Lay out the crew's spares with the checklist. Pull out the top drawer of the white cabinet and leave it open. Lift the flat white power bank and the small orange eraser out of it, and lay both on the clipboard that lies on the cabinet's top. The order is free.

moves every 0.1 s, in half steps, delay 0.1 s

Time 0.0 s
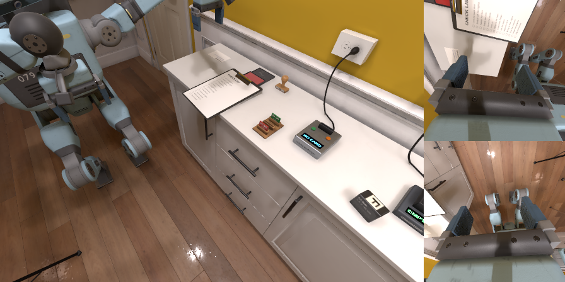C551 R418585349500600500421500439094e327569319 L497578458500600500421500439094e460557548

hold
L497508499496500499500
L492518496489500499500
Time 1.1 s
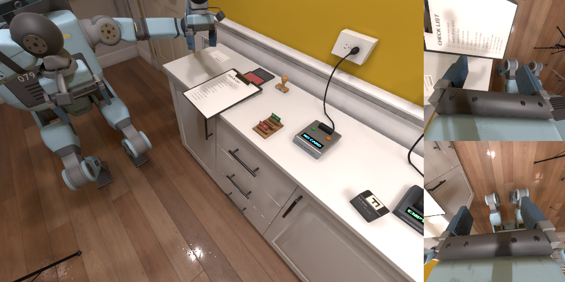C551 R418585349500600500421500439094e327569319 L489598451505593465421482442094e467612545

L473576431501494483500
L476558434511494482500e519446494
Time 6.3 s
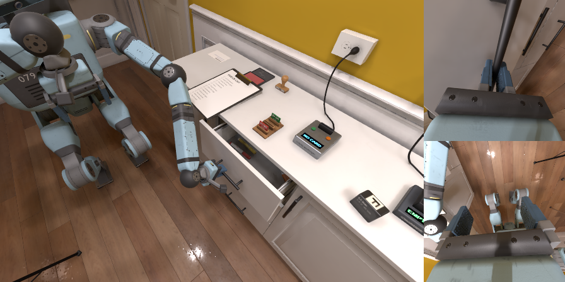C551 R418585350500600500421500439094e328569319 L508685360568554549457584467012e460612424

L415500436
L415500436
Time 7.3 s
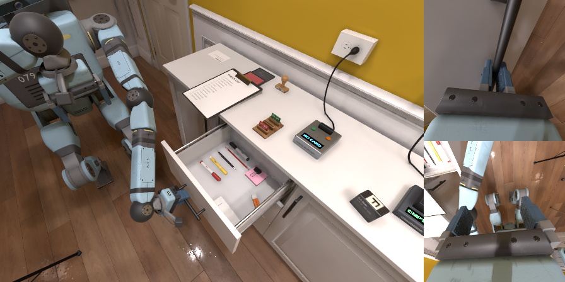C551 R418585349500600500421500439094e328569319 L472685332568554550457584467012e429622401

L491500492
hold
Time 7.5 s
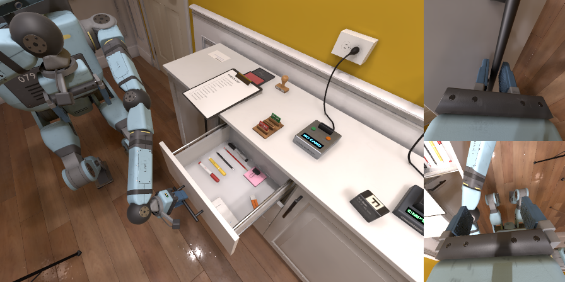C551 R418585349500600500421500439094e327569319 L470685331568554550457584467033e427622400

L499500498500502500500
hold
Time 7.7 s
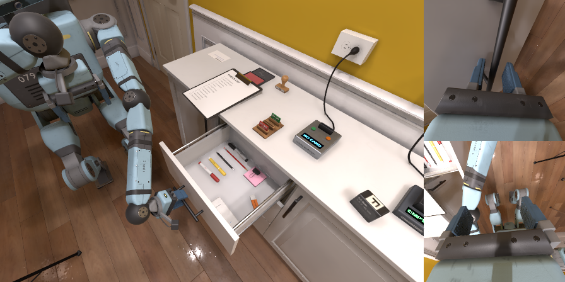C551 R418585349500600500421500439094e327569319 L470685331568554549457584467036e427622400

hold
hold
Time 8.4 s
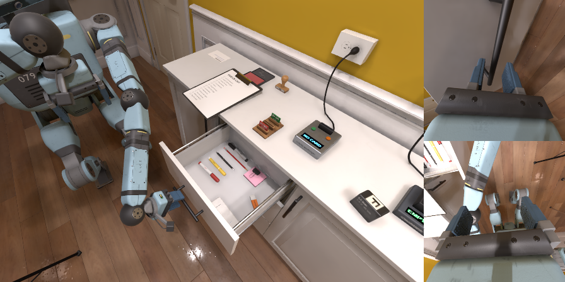C551 R418585349500600500421500439094e328569319 L466681328568555548457584466036e426621399

L502414474485504507500
L524408484480506509500e567424524
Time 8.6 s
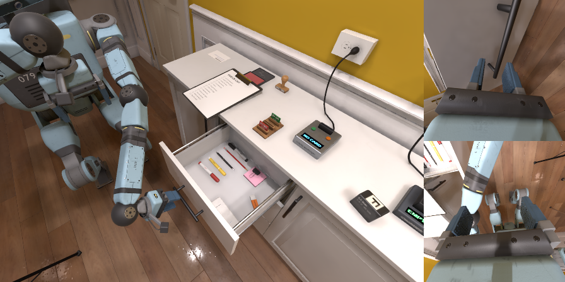C551 R418585349500600500421500439094e328569319 L464672324568558545454581463036e427616398

L539408491474506511500e577422535
R500500500 L547410495474506511500e573432543
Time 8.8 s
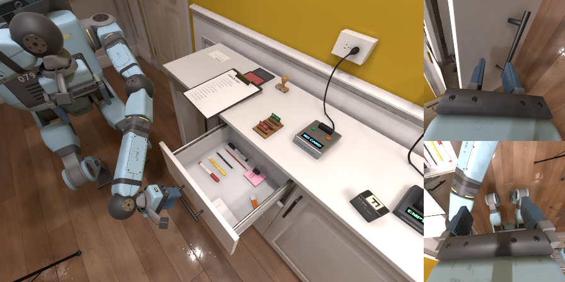C551 R418585349500600500421500439094e327569319 L468661322567564538451576458036e434608400

L551418496473508513500e569444549
L556426496469510515510e568452551
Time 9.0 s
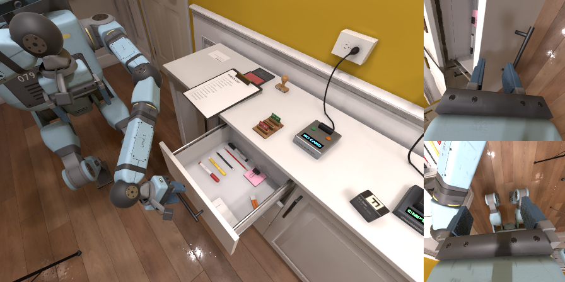C551 R418585349500600500421500439094e327569319 L473652322565570529446569452036e442600405

L564440502469508515500e565464556
L568458507469508515500e561478557
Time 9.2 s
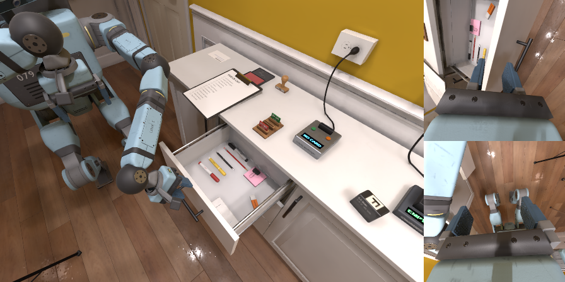C551 R418585349500600500421500439094e327568319 L479644322562577518441560446036e450594411

L573478509469510515500
L574492513468510513500
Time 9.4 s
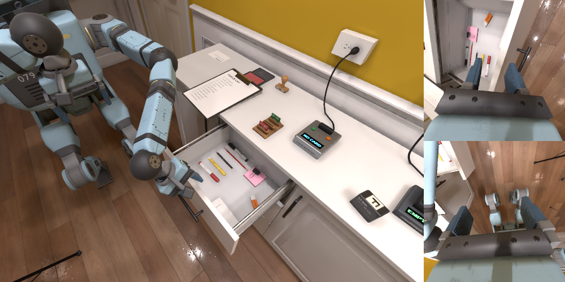C551 R418585349500600500421500439094e327569319 L487640322557582507436550442046e456592417

L575512517468508513500
L577524516469508515500
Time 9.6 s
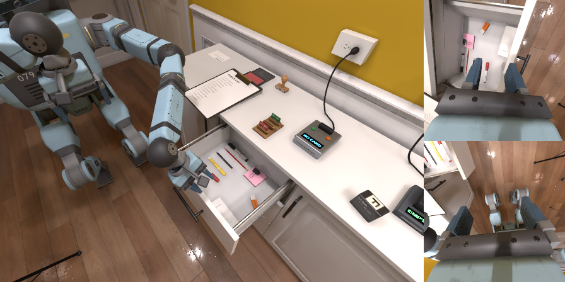C551 R418585349500600500421500439094e327568319 L495640324553584495432539438046e462592424

L577542514469510515500
L573558509468510513500e527540550
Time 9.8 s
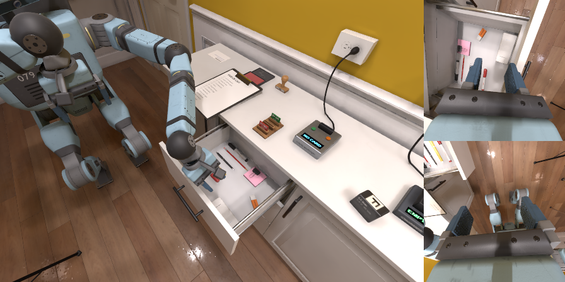C551 R418585349500600500421500439094e327568319 L504643326548586483428528437046e467595431

L563574504472508511500e516544535
L551584500476506510500
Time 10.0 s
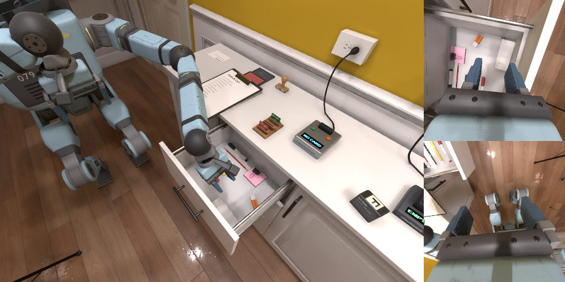C551 R418585349500600500421500439094e327568319 L512650327543585471425517437046e470600436

L535596492480506509500
L524602490485504507500
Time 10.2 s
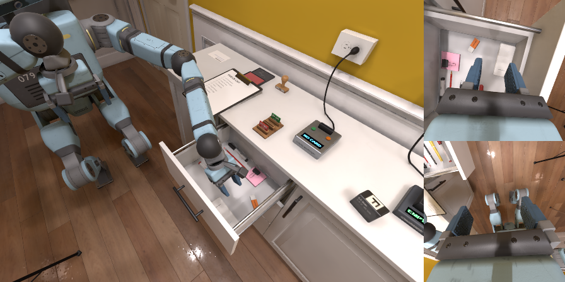C551 R418585349500600500421500439094e327569319 L517659326539584463423509437046e471605439

L510606486489504504500
L505602484492502503500e466552469
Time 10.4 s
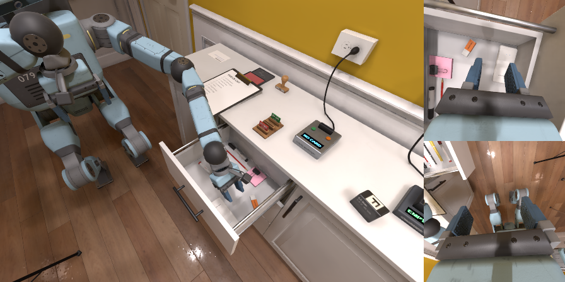C551 R418585349500600500421500439094e328569319 L519671325537583459422504438046e469612438

L499594485494502502500e463546464
L494580487496502501500e462542468
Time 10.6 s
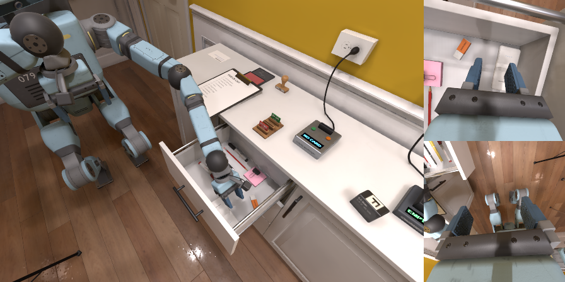C551 R419585349500600500421500439094e328569319 L520682324536582456421501439046e466618434

L491564492498500501500e468534473
L492546494e476524479
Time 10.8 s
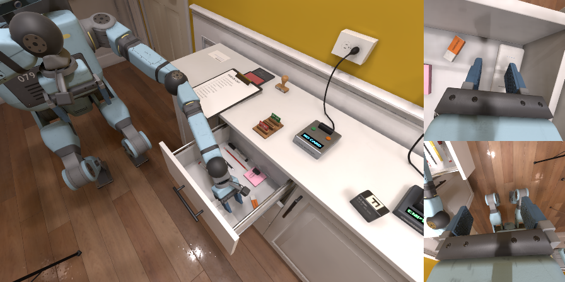C551 R418585349500600500421500439094e328568319 L519690323535582455421500439046e462623431

L497524497e485510488
hold
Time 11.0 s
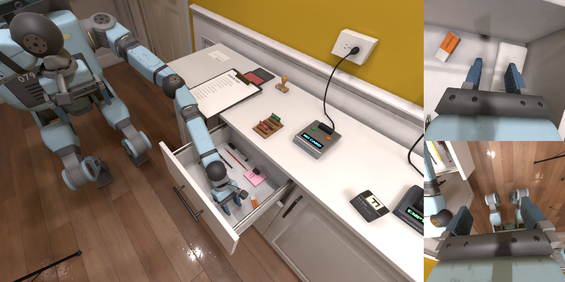C551 R418585349500600500421500439094e328569319 L518694322535582455421500439046e459626428

hold
hold
hold
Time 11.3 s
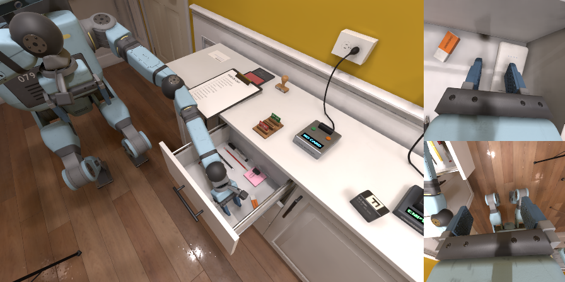C551 R418585349500600500421500439094e328569319 L518694322535582455421500439046e458626428

L497500499e501490497
Le504478494
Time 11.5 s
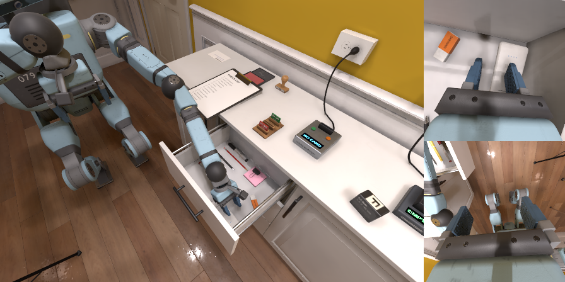C551 R418585349500600500421500439094e328569319 L518694322535582455421500439046e458626428

Le504474492
Le501474491
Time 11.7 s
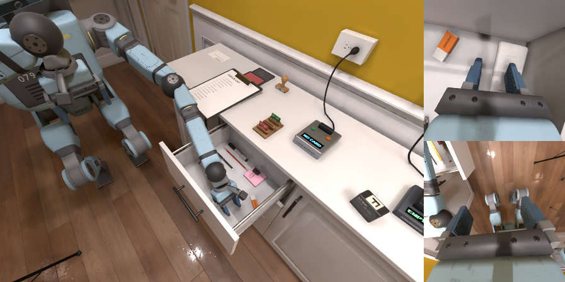C551 R418585349500600500421500439094e328569319 L518694322535582455421500439046e459622427

Le501474489
Le501476489
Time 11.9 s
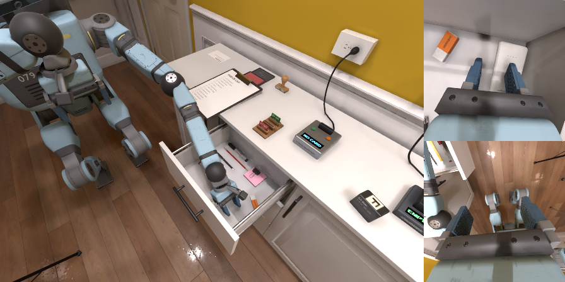C551 R418585349500600500421500439094e328569319 L518694322535582455421500439046e459621426

Le498476488
L501500502e496478487
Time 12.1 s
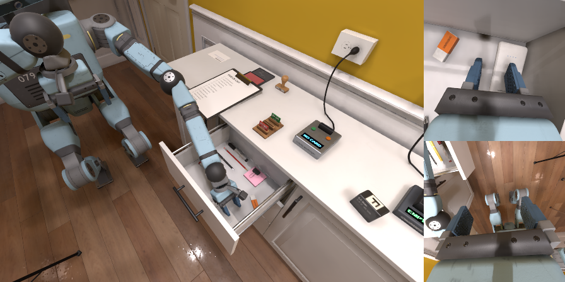C551 R418585349500600500421500439094e328569319 L518694322535582455421500439046e459618425

Le496478487
Le493480485
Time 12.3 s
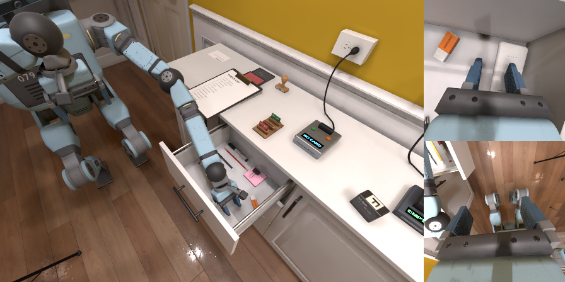C551 R418585349500600500421500439094e328568319 L518694322535582455421500439046e458616424

R500500500 Le493482485
hold
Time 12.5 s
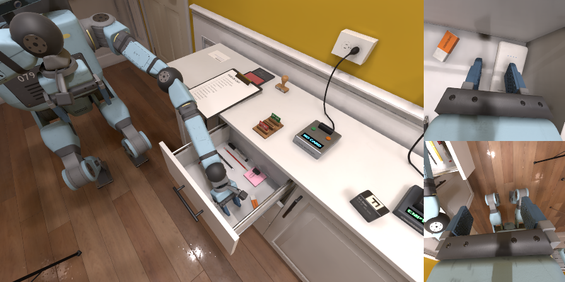C551 R418585349500600500421500439094e327569319 L518694322535582455421500439046e458614422

hold
hold
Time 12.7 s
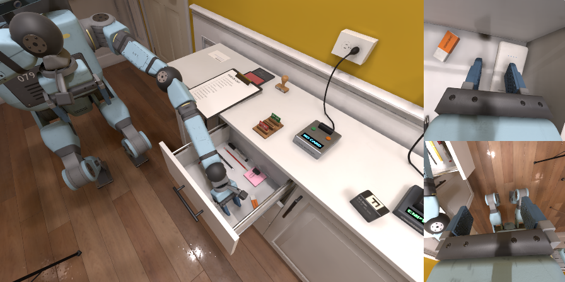C551 R418585349500600500421500439094e327569319 L518694322535582455421500439046e457612421

hold
L496506501
L493516504
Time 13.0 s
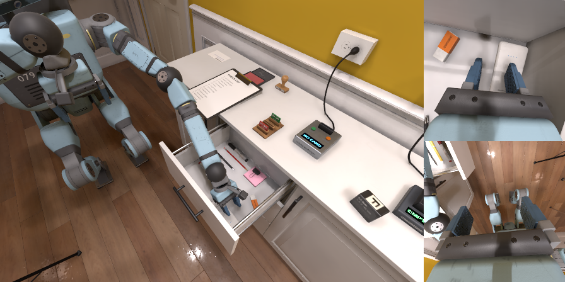C551 R418585349500600500421500439094e327568319 L518694322535582455421500439046e457612421

L493518504
L498510501
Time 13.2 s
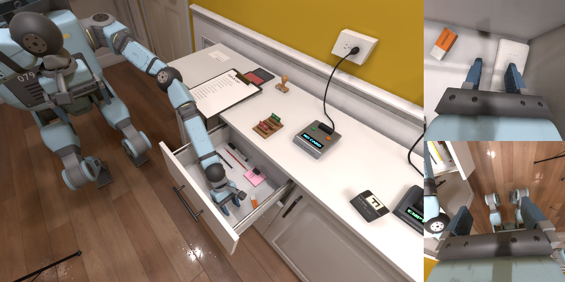C551 R418585349500600500421500439094e327568319 L517696323535582455421500439046e457613421

L500506500
L500506500
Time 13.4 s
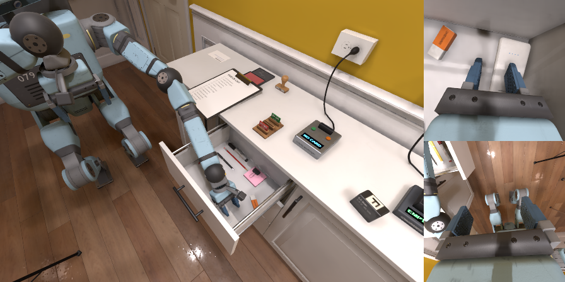C551 R418585349500600500421500439094e327568319 L517697323535582455421500439046e457614421

L501508508
L502508518503500503500
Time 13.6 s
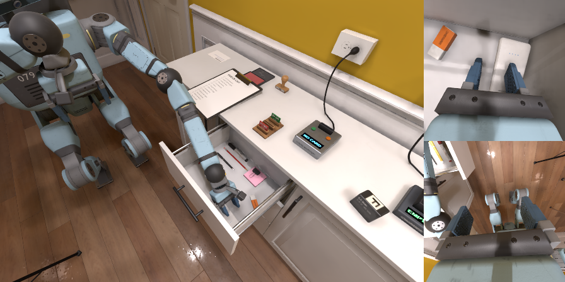C551 R418585350500600500421500439094e327568319 L517697323535582454421500439046e457614421

L505508528506500504500
L507508534508502504500
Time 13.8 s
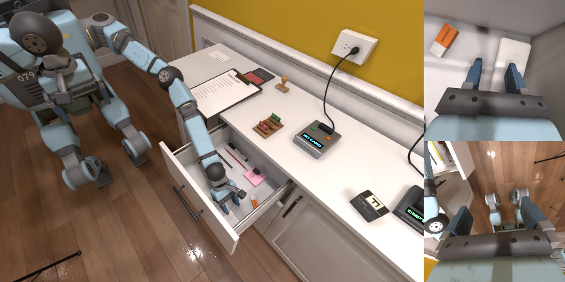C551 R418585350500600500421500439094e327568319 L517697325534583455421499439046e458613423

L508508537510502505500
L509508539508500506500
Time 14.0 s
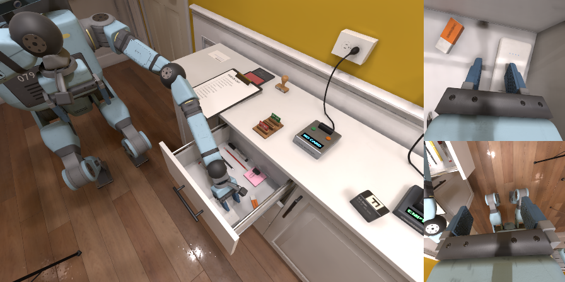C551 R418585350500600500421500439094e327568319 L518697328532584457420500439046e461611425

L505508534508500504500
L505508528507500502500
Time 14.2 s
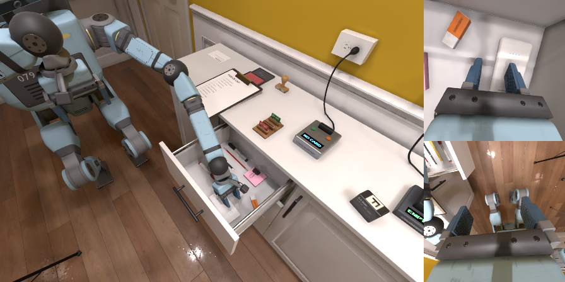C551 R418585350500600500421500439094e327568319 L519697332531586459421499439046e463609428

L503506516505500503500
hold
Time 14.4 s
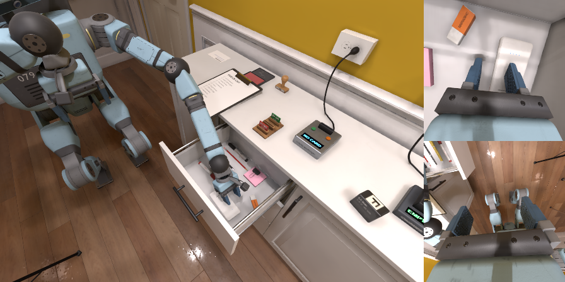C551 R418585350500600500421500439094e327568319 L519697335530587461421500439046e465608429

hold
hold
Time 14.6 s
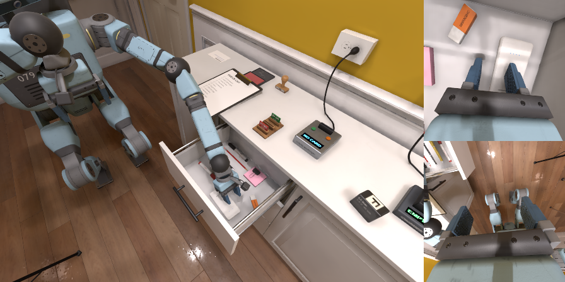C551 R418585350500600500421500439094e328568319 L519697335529587461421500439046e465608430

L498500501502500499540
L493494498503502501540
L478492492505504503540e503498503
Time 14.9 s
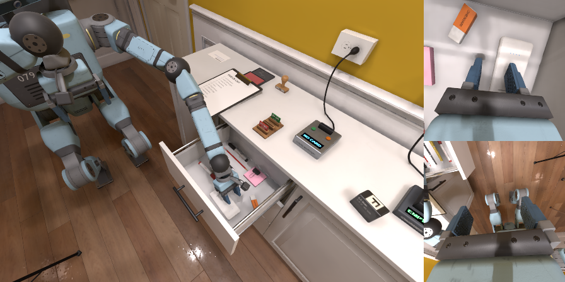C551 R418585350500600500421500439094e328568319 L519697335529588462421500439049e465608430

L467494490508504506500e501506502
L465504489508504506500e495514497
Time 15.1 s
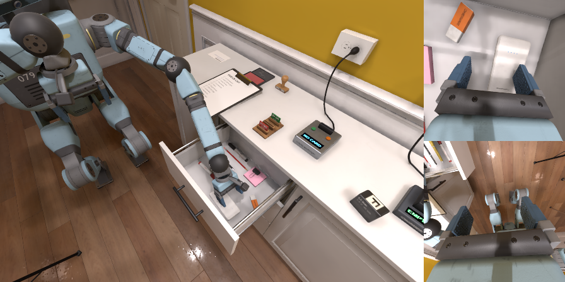C551 R418585349500600500421500439094e327569319 L517696334528589463420500440090e466607430

L472512491508504504500
L481520494
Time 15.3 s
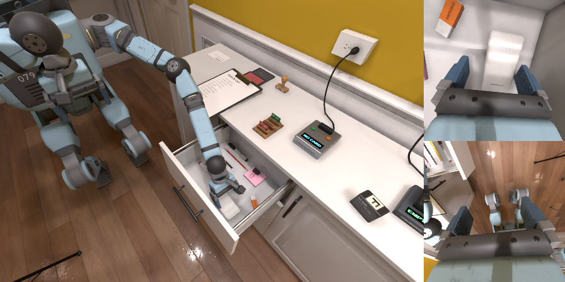C551 R418585349500600500421500439094e327568319 L513697333525590465419500442089e465609430

L493524498
L500520500
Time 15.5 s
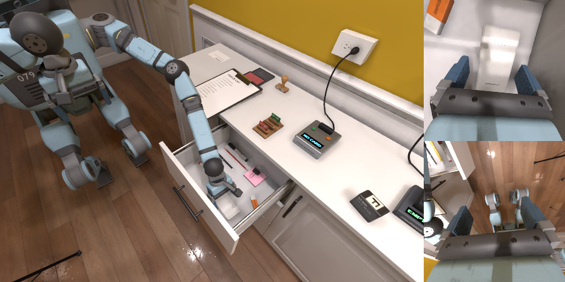C551 R418585349500600500421500439094e328568319 L511699332524591467418501442089e464610429

L500512500
L497506499
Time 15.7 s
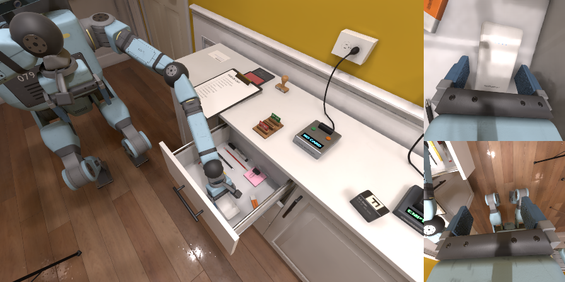C551 R418585349500600500421500439094e327568319 L511701332524591467418501442089e463612428

hold
hold
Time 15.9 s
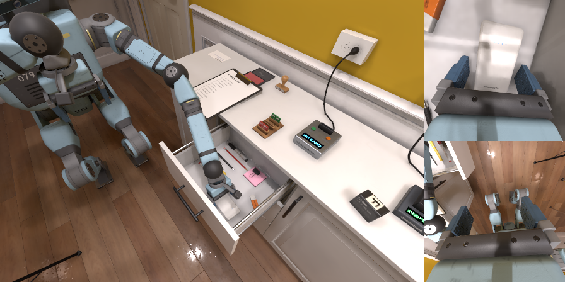C551 R418585349500600500421500439094e327568319 L511702332524591467418501442089e463613428

L500502500501500502460
L500502500501500502460
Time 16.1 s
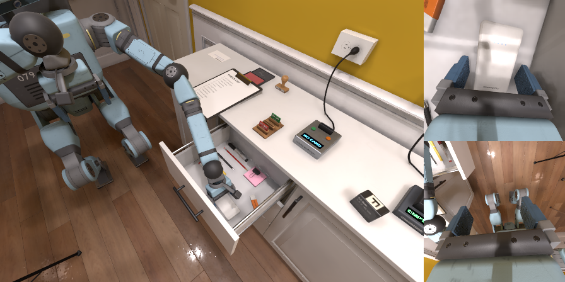C551 R418585349500600500421500439094e327568319 L511702332524591467418501442089e463613428

L502502499500500500460
L499502498500500500460
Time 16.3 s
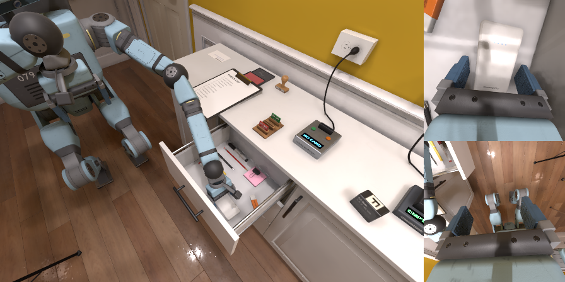C551 R418585349500600500421500439094e327568319 L511702332523591467418500443079e463613428

L500502500500500500490
L500502500500500500490
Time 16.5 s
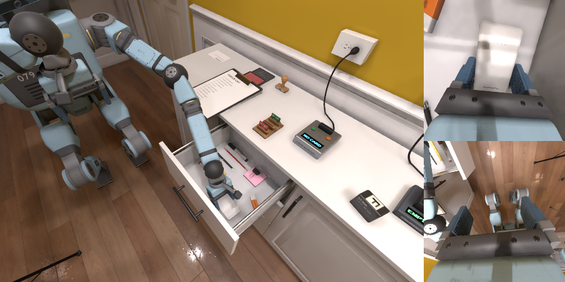C551 R418585349500600500421500439094e327568319 L511702332523591467418500443067e463613428

L500502500500500500490
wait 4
L502486499
L503464501
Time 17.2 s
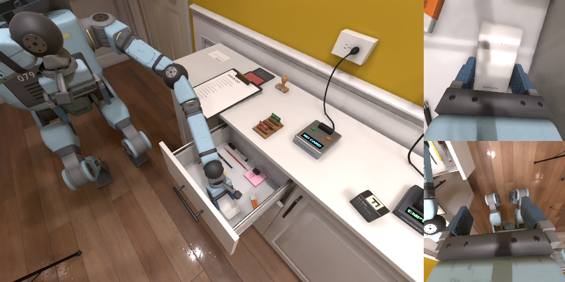C551 R418585349500600500421500439094e327568319 L511702332523591467418500443067e463613428

L501434504499504498500
L497412509499508498500e535426528
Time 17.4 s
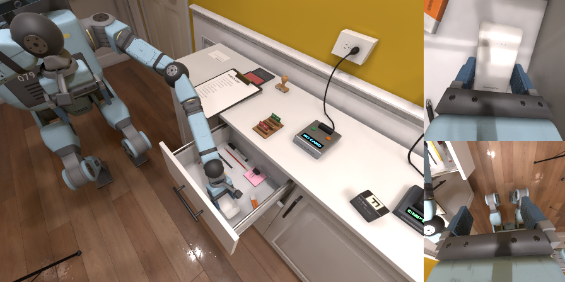C551 R419585349500600500421500439094e327568319 L511699332523591467418500443067e464611429

L495400516502514499500e535418541
Re500500500 L492396526503520501500e537424553
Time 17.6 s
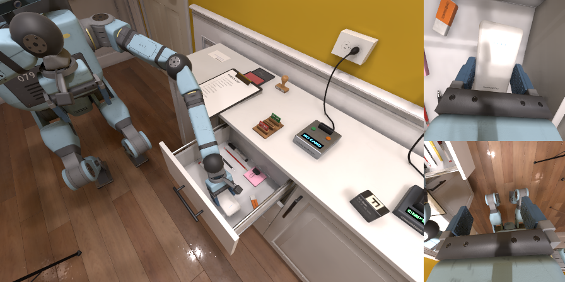C551 R418585349500600500421500439094e327569319 L510690333523591466417501445067e468603433

L490398533501524502500e535428562
L488402540500528500500e534436569
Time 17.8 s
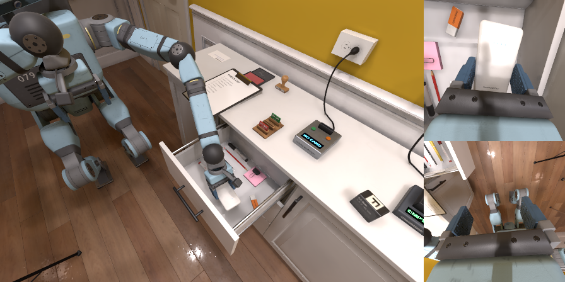C551 R418585349500600500421500439094e327568319 L510678336521592465413501451067e472594438

L487408549502532499500e532444576
L488414559503534501500e530454583
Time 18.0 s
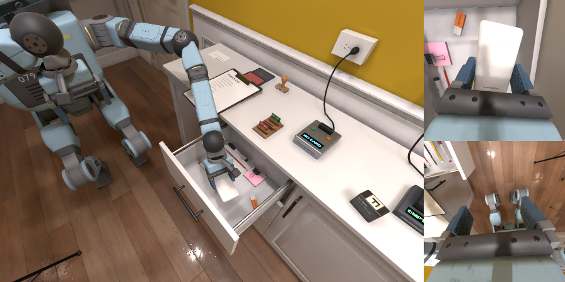C551 R418585349500600500421500439094e328569319 L508668340517592463408501460067e475587446

L491424568501534502500e527464588
L492436572501536502500e522474592
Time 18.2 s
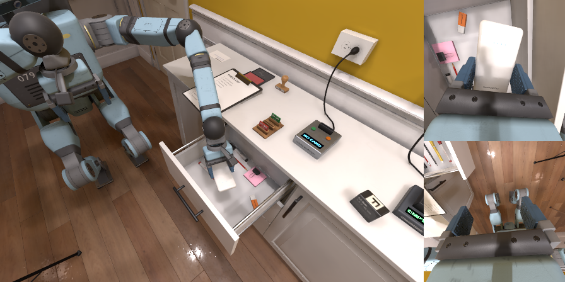C551 R418585349500600500421500439094e327568319 L507659346512592462404502472067e479582455

L491446575502536499500e519482589
L490452577502536499500e514488586
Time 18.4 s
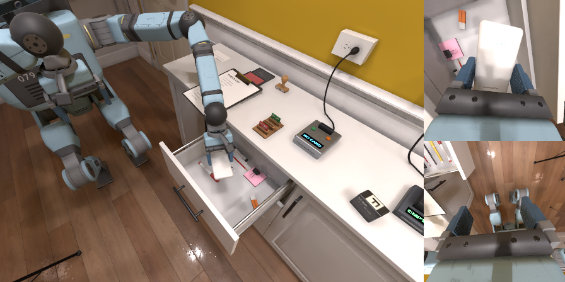C551 R418585349500600500421500439094e327569319 L506652354507592461401501486067e481579465

L491460581503536501500e510494587
L492472585503536501500e508500586
